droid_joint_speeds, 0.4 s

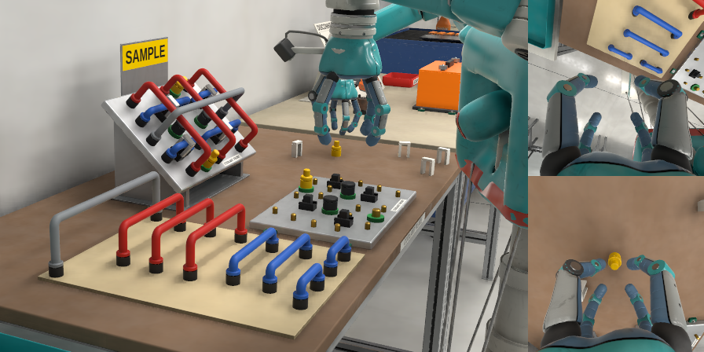R joints 40 112 -63 106 106 -64 -98, 313 -581 66, 0 0 -100, -24 97 0, 43, tips 0 -28 123, 29 0 123, 0 29 123, -29 0 123. L joints 99 80 -73 112 -67 96 10, 398 299 253, 0 -1 -100, 71 -71 0, 70, tips 0 42 123, 41 0 123, 0 -42 123, -41 0 123. Torso joints 435. Base. Camera 520 1317 477, -1 -96 -27, -100 0 3

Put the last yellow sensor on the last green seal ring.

[-0.11, -0.15, -0.08, -0.05, -0.14, 0.18, 0.05, 0.66, 0.000, 0.000, 0.000, 0.000, 0.000, 0.000, 0.000, 0.000, 0.000, 0.000, 0.000, 0.000, 0.00, 0.00, 0.00, 0.00, 0.00, 0.00, 0.00, 0.45, 0.000, 0.000, 0.000, 0.000, 0.000, 0.000, 0.000, 0.000, 0.000, 0.000, 0.000, 0.000, 0.000, 0.000, 0.000, 0.000]
